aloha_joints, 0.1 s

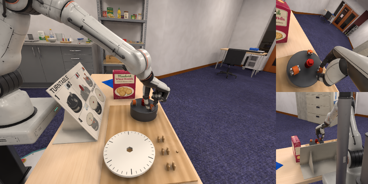R joints 7 28 95 32 40 -80, 725 23 840, 0 0 -100, 85 53 0, 11, tips 22 44 176, 22 88 178, 10 64 89, -15 61 80, -31 60 72. Torso joints 405. Base. Camera 561 -543 1208, 13 89 -45, 99 -12 5
[0.118, 0.485, 1.656, 0.556, 0.697, -1.391, 0.08, 0.022, 0.044, 0.176, 0.022, 0.088, 0.178, 0.010, 0.064, 0.089, -0.015, 0.061, 0.080, -0.031, 0.060, 0.072, 0.405, 0.000, 0.000, 0.000]

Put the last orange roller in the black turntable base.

[0.118, 0.487, 1.654, 0.558, 0.696, -1.394, 0.00, 0.022, 0.046, 0.176, 0.022, 0.084, 0.178, 0.010, 0.064, 0.089, -0.014, 0.060, 0.079, -0.031, 0.060, 0.072, 0.405, 0.000, 0.000, 0.000]
